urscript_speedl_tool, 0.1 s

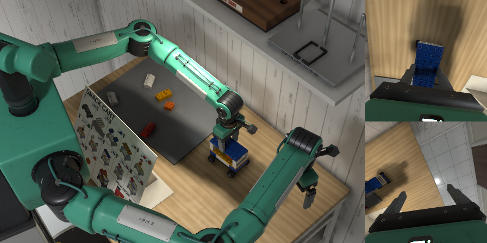R 236 1259 762, 0 100 0, 43 0 -90, 110. L 68 1462 1078, 0 100 1, -72 0 -69, 57. Base. Camera 1580, -5 78 63, 100 6 0

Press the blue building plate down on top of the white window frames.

speedl(in_tool([0.000, 0.000, 0.000, 0.00, 0.00, 0.00]), a=5) # right
rq_move(0) # right
speedl(in_tool([0.000, 0.001, 0.021, 0.00, 0.00, 0.00]), a=5) # left
rq_move(131) # left
set_base([0.000, 0.000, 0.00])
